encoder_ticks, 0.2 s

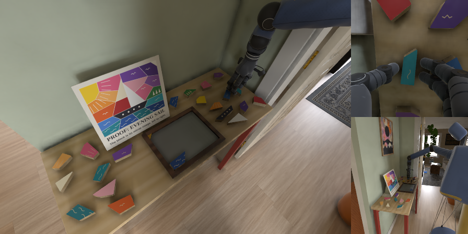R joints 105 36 -125 88 -65 13 29, 856 -308 27, 0 0 -100, -37 93 0, 40, tips 0 -32 177, 15 30 179, -15 30 178. Torso joints 683. Base. Camera 308 216 629, 57 -21 -80, -26 -96 7
3248,2458,631,3047,1306,2196,2381,40,0,-32,177,15,30,179,-15,30,178,683,0,0,2048

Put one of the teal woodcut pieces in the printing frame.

3248,2458,631,3047,1306,2196,2381,31,0,-26,177,15,24,179,-15,24,178,683,0,0,2048
